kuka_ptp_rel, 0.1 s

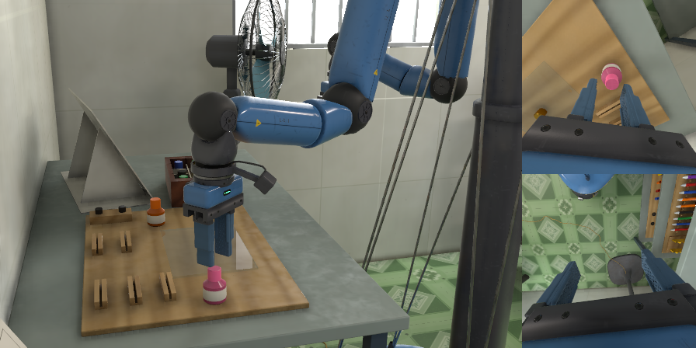R joints 0 -6 117 0 -111 33, 390 -216 131, 0 0 -100, 54 84 0, 94. L joints 78 11 91 0 -102 -76, 166 629 93, 0 0 -100, -3 100 0, 37. Torso joints 775. Base. Camera -396 1317 496, 54 -79 -29, -82 -57 1

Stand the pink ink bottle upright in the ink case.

R: PTP_REL {A1 -0.04, A2 -0.04, A3 0.06, A4 -0.01, A5 -0.01, A6 0.03}
L: PTP_REL {A1 0.13, A2 0.15, A3 -0.41, A4 0.02, A5 0.26, A6 -0.12}
